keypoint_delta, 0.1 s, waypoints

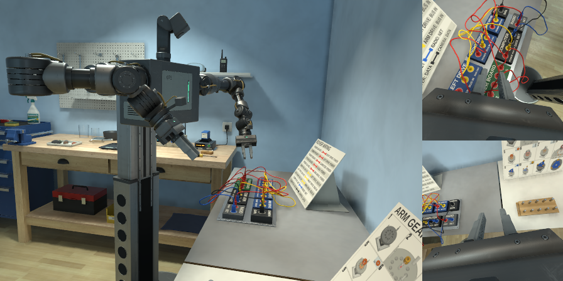R -45 182 846, 71 70 -8, -10 0 -99, 32. L 206 335 1539, 7 74 -67, -100 9 0, 24. Base. Camera 513, 1 16 99, 100 -3 0

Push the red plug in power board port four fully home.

R501499500499501501499502501 L500562490464512527463519512 B500500500
